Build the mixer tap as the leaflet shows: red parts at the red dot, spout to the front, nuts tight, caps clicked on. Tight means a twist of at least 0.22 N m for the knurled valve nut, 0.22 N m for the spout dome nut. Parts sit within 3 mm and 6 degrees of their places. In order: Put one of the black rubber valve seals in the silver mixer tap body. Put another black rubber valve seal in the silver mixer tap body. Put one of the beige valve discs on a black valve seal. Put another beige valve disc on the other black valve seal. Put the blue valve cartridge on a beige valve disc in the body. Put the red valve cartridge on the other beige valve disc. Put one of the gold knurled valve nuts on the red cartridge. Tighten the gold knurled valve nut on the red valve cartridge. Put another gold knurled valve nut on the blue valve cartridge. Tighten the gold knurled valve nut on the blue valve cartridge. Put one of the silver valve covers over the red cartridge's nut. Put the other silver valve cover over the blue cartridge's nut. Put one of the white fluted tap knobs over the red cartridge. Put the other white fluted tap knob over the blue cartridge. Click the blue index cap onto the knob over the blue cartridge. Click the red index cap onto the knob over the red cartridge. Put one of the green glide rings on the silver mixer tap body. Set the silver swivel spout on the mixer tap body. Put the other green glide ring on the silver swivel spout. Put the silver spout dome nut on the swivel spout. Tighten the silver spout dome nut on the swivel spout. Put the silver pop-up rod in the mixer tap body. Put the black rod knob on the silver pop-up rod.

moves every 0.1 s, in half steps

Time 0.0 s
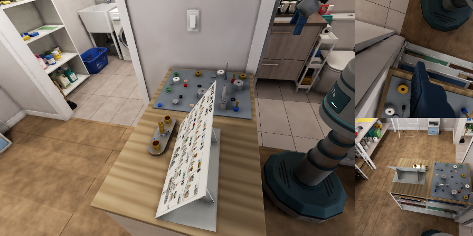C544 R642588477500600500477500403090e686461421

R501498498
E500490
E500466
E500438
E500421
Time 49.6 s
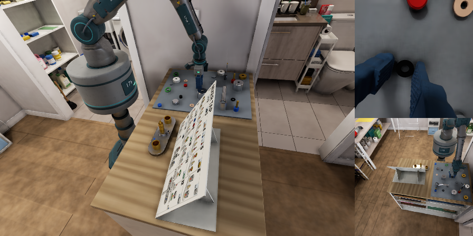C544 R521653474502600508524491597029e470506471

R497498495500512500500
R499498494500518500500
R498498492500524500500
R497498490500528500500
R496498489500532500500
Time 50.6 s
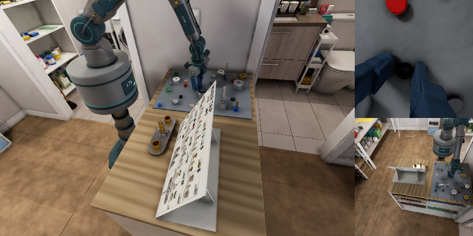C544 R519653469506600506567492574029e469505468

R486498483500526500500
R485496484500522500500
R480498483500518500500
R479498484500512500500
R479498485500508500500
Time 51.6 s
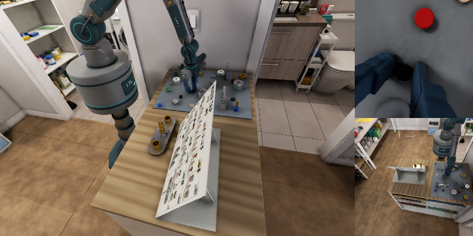C544 R511652461507600505580491559029e466501463

R477498487500484500500
R480498486500480500500
R482498487500476500500
R482500487500474500500
R482498489500470500500
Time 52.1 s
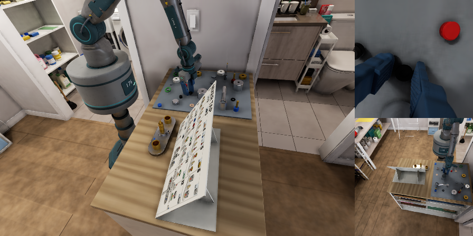C544 R506652458506600507568491573029e465500460

R484498490500468500500
R488498491500466500500
R489498490500466500500
R491498491500466500500
R490498494500470500500
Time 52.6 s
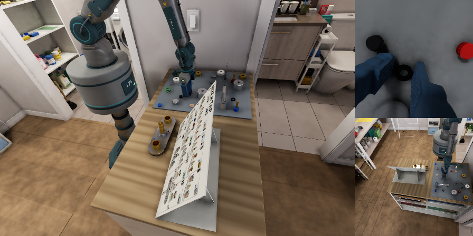C544 R503652455504600508544491590029e464500457

R491500495500474500500
R492500496498478501500
R495498497498484501500
R498498499500492500500
R497498495
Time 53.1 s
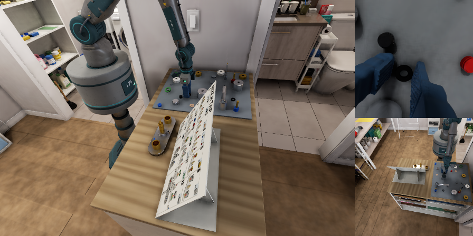C544 R501652454502600508525491597029e464500456

R496498491
R495498485
R494498481
R493498477
R493500475
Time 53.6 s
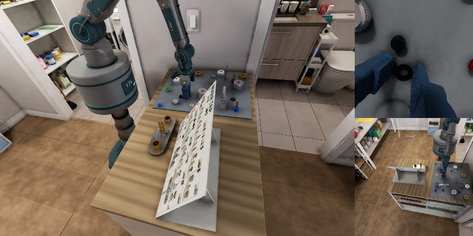C544 R500652450502600509524491597029e463500453

R492498473
R489498470
R489498468
R489498466
R489498466
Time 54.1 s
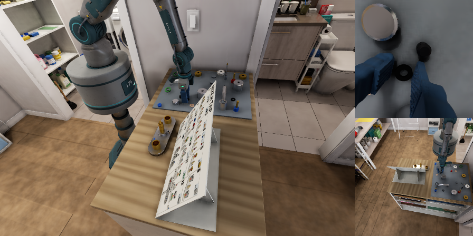C544 R498652442502600509524491597029e462500448

R489498468
R491498469
R491500469
R490500473
R491498479
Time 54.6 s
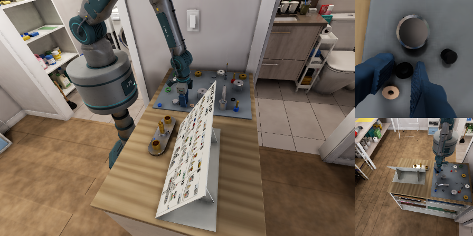C544 R496653433502600509524491597029e460501442

R495498485
R496498489
hold
hold
hold
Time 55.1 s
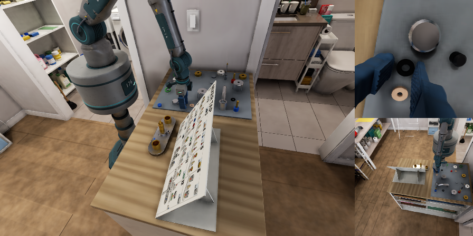C544 R496653431502600509524491597029e460501440

hold
hold
hold
R498498502
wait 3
R497498497500498500500
R496498491
R494498483
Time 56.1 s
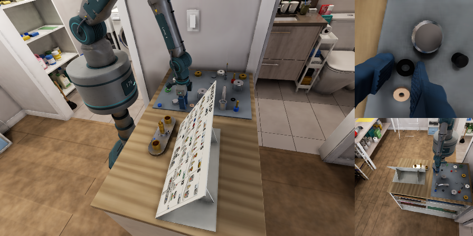C544 R495653429502600509524491597029e459501440

R492498481
R492498479502500498500
R492498479504500497500
R492498481508500498500
R493498483512500498500
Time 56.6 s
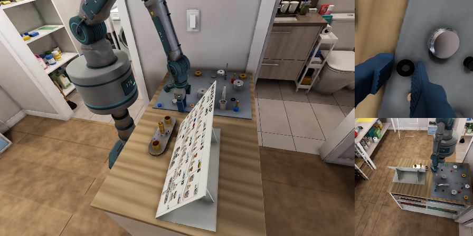C544 R494652424503599513523486596029e457501435

R493498487514500497500
R496498491515500495500
R499496494513500496500
R497496496510500496500
hold
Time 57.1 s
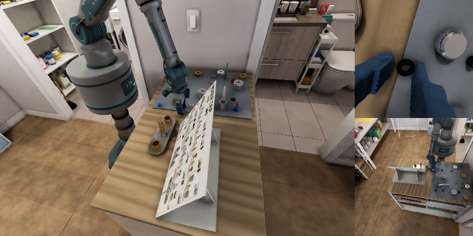C544 R493652421506597524523475594029e455503428

R498498502
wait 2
R498498502
hold
R496500503
hold
R498500502
R498498502
hold
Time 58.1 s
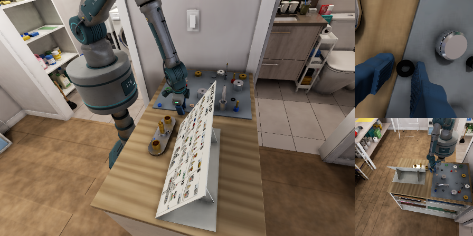C544 R493653421506597524523475594029e455504428

hold
hold
hold
hold
R498498502500500500492
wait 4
R500498502500500500497
hold
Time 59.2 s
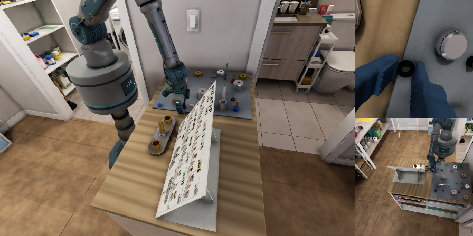C544 R493653421506597524523475594023e455504428

hold
R498492502
R498486502
R498474502
R498466500
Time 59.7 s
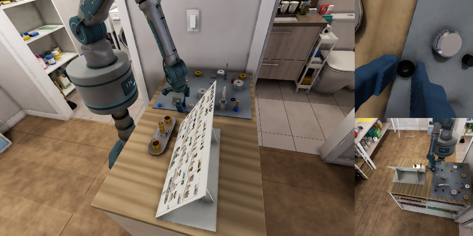C544 R493649421506597524523475594023e454502429

R496456499500502500500
R491452493500504500500
R481456483500508500500
R473468470500510500500
R467482463500510500500
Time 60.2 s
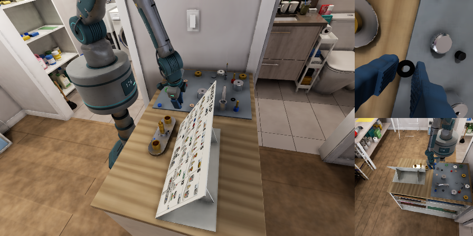C544 R489640416508597524528475593023e447494429

R466492460500510500500
R465498460500510500500
R466500459500510500500
R465500459500512500500
R467498461500512500500
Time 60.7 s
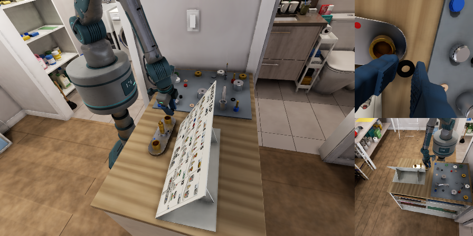C544 R481640406510597524536474590023e441494422

R469498465498510501500
R474500472499506503500
R481500481499504503500
R490498489
R494496496500502500500
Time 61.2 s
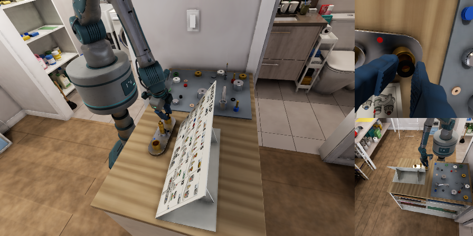C544 R476640399511597523542475587023e437494418

hold
hold
hold
R499504504
R502508506
R502512506
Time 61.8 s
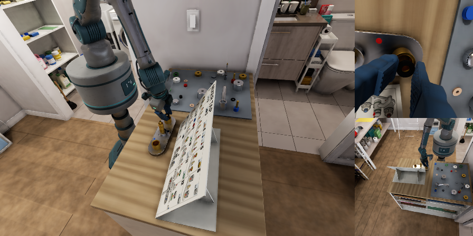C544 R476641399511597523542475587023e437495417

R501510504
R499508503
hold
R499500503
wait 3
R496498501
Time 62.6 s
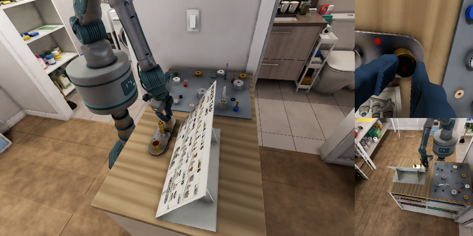C544 R476643399511597523542475587023e438496417

hold
R496500501
hold
R499500503
hold
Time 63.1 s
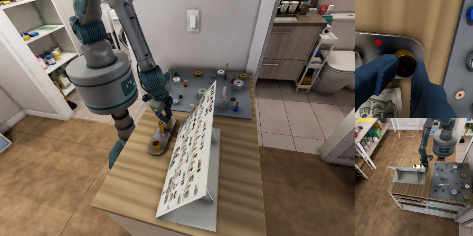C544 R476644399511597523542475587023e438496416

hold
R499498503
R499500503
hold
hold
R499498503
R499500503
hold
R499498503
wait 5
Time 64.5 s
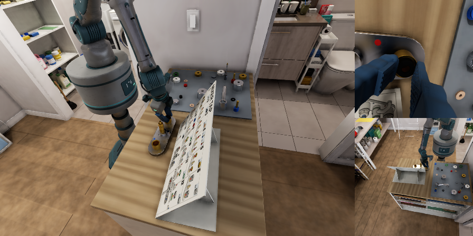C544 R476644399511597523542475587023e439497416

R499498503499500498506
hold
hold
hold
hold
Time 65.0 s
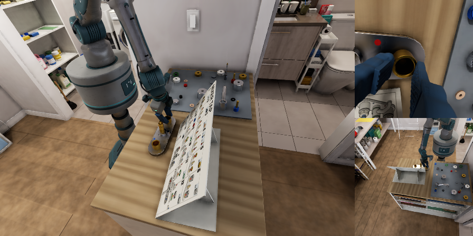C544 R476644399512597523542475587029e439497416

hold
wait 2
R498492501
R498486501
R499476503498498501500
R503468508
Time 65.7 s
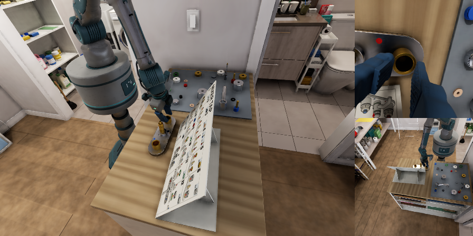C544 R476641399511597522541475588029e438495417

R513464519
R525468529500498500500
R541474543498496501500
R553478553498496501500
R560482562498496501500
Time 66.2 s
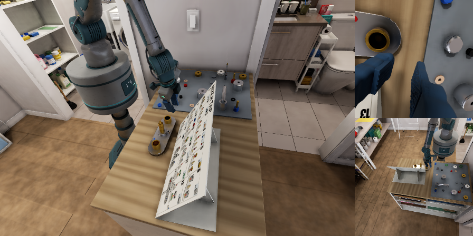C544 R486634409510597521539477589029e440490426

R564482565498494501500
R566482564
R565482565500496500500
R566484561500496500500
R572486555498494501500
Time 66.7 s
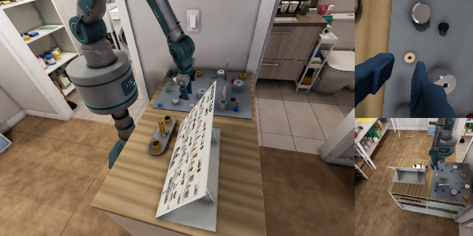C544 R504631425508598520536479591029e448490438

R580490545
R585492534499496498500
R587496521499494498500
R589496515498494501500
R590498513498496501500
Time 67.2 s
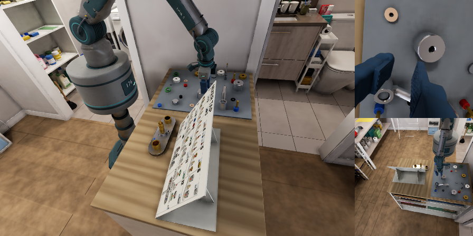C544 R527630432506598518532481593029e459498444

R590498512500496498500
R590498512500496498500
R590498513498496499500
R588498514498494499500
R585500513498494498500
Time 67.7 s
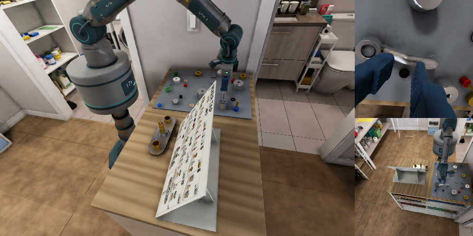C544 R551630435504598518527482594029e470513447

R578514512498496498500
R566530511
R540544506500498498500
R516548501498496498500
R502544500
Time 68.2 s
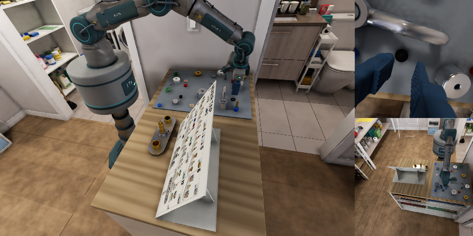C544 R563640437503599516525484596029e478532449

R498534500500498498500
R498524500
R498514498
hold
hold
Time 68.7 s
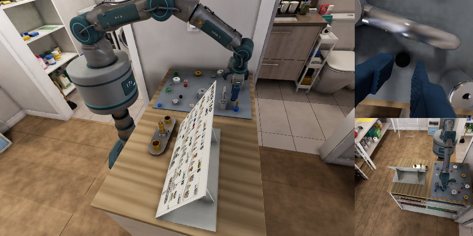C544 R563645437504599516524483596029e479536448

hold
hold
R496506501
R496516501
R496524501
R498522498
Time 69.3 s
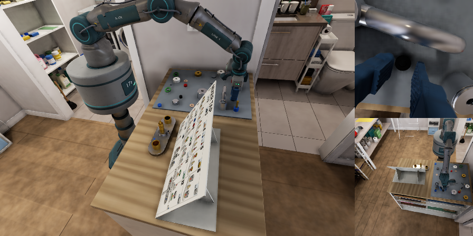C544 R563648437504599516524483596029e480538448

R496516499
R496512501
hold
hold
hold
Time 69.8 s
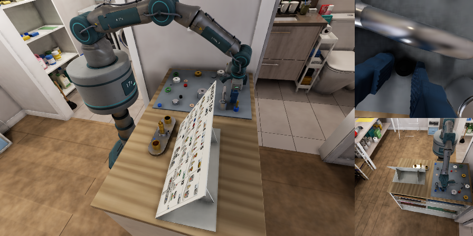C544 R563651436504599516524483596029e480540448

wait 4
R498498500
hold
hold
R498498500
R498500500
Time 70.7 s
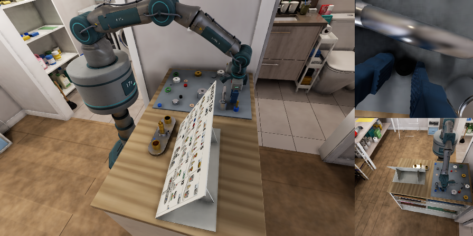C544 R563651436504599516524483596029e480541448

R496500501
hold
R496498501
hold
R498500500
hold
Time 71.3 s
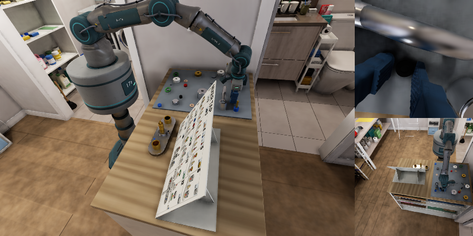C544 R563652436504599516524483596029e480541448

R496500501
hold
hold
R498500502
hold
R498498500
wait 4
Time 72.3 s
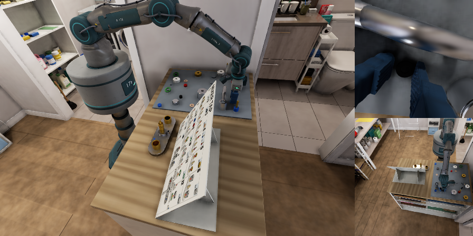C544 R563652436504599516524484596028e480541448

hold
hold
R496500503
R496502503
R496504503
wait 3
R496504503500500500491
hold
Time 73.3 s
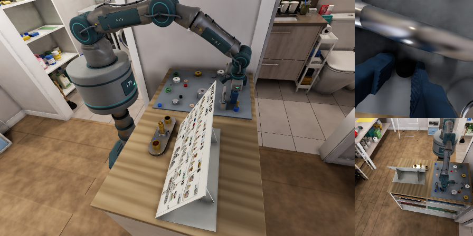C544 R563652436504599515524484596028e480541448

hold
hold
hold
R498502502502500500500
hold
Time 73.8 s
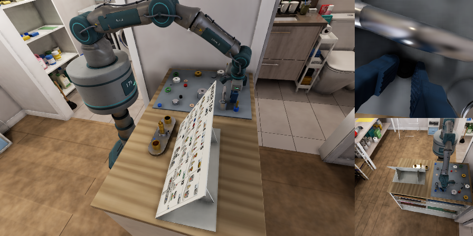C544 R563653436504599516524484596022e480542448

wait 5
R498500502
R498498502
hold
R496496503
R496494503
hold
R498492500
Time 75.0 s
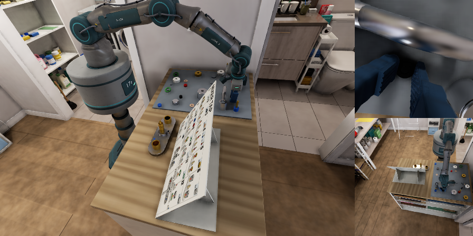C544 R563652437504599516524484596022e480541448

R498490500
R498490500
R498490500
R498490500
R498490500
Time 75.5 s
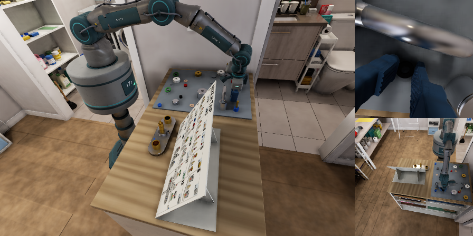C544 R563651436504599516524484596022e480540448

R496492501
R496492501
hold
hold
R498498500
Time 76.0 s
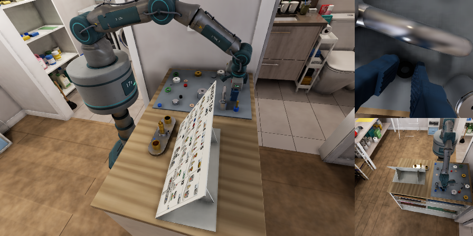C544 R563650436504599516524484596022e480539448

hold
hold
R496494501
R496490501
R498484500
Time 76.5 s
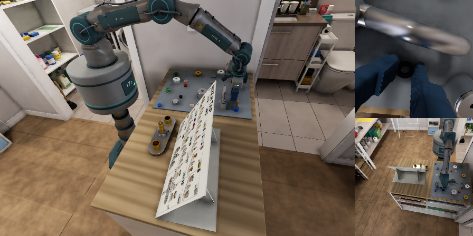C544 R563649436504599516524484596022e480539448

R498480500
R498472500
R496466501
R496458501
R496452501
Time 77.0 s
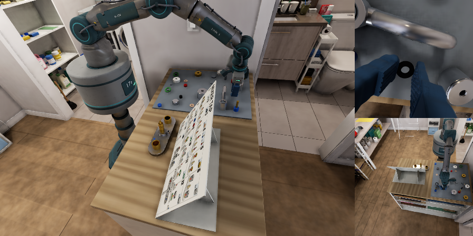C544 R563641436504599516524484596022e478534448

R494444499
R484442499
R465448496
R446458492
R429474489500502502500
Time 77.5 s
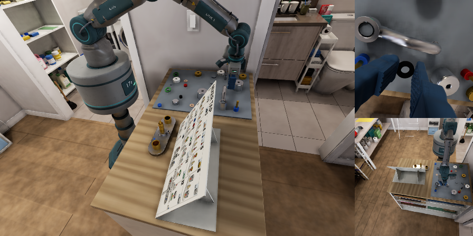C544 R557629435504599516524484596022e473519448

R420486486
R416496487
R414496486
R414496486
R414496486
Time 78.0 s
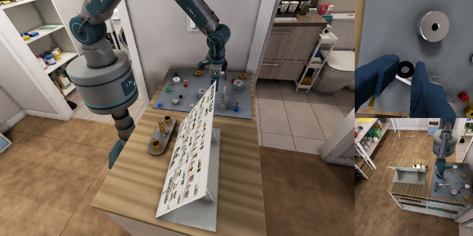C544 R533628431504599516525484595022e463503446

R416498486500502500500
R416496486
R416496486
R418496486
R418496486
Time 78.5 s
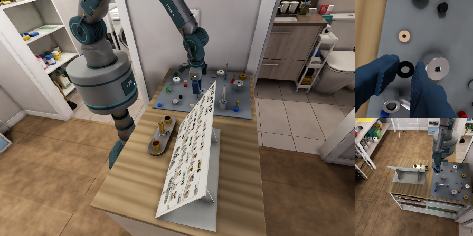C544 R511628427505599516526483595022e453492443

R417496484
R418496478
R422494469
R431496459498502502500
R439496449
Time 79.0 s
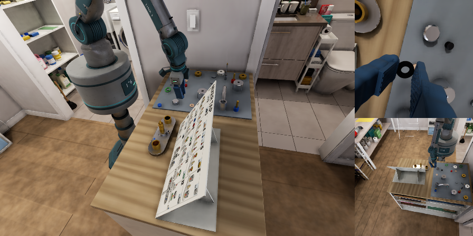C544 R492627418505599516526484595022e443485438

R445496440
R446496436
R448498435
R448498435
R448498435500502500500
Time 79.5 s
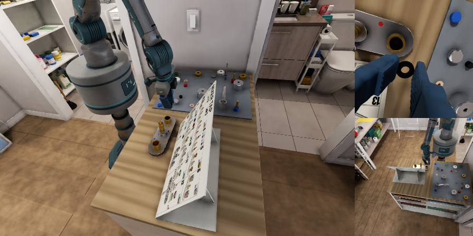C544 R478627401505599516527483595022e436485428

R448496435
R449496435
R453498434
R459500431
R466502428498502502500
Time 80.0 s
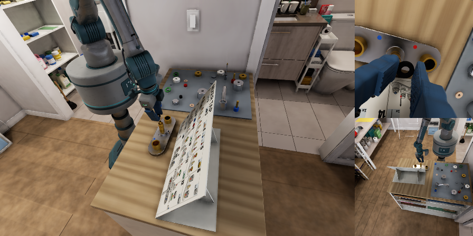C544 R466627383505599516527483595022e428487418

R478502427
R486504429
R492508436
R496514444
R497522460
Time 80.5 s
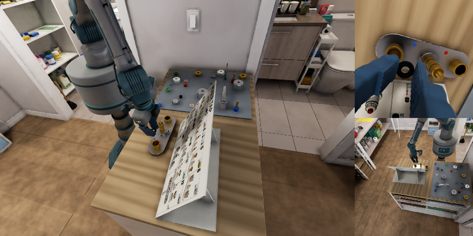C544 R464630366504599516528483594022e426494409

R498530474
R497532488
R499530496
R498526502
R498518502
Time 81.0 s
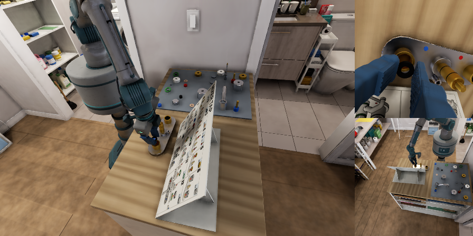C544 R463639362504599516528483595022e428501404

R498512502
R500506502
hold
R498498502
hold
hold
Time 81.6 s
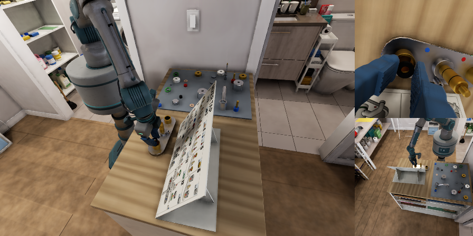C544 R463640362504599516528484595022e428502403

R498502502
R501508504
R501512504
R500510502
R498508502
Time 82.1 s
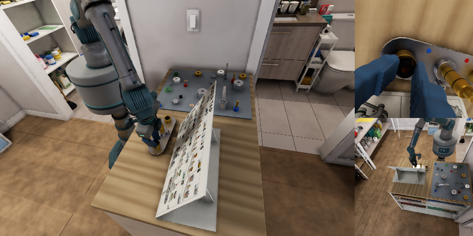C544 R464643362504599516528484595022e429504402

R498504502
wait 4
R498498502
R498500502
hold
hold
